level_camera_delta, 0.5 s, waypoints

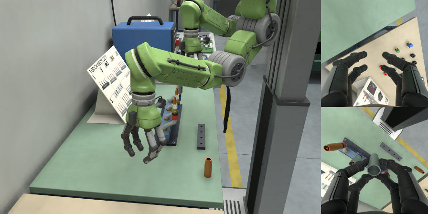R 116 396 1099, 1 100 0, 50 0 -87, 19, tips 19 -18 146, 18 17 146, -18 5 146, -18 -5 146. L -59 451 617, -5 100 -6, 79 0 -61, 34, tips 18 25 147, 18 -25 146, -18 -25 146, -18 25 146. Base. Camera 652, -1 45 89, 100 3 0

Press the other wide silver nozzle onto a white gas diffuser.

R431499465500499501485t500517493i500475489m500476486r500523487 L500500500t500500500i500500500m500501500r500499500 B500500500
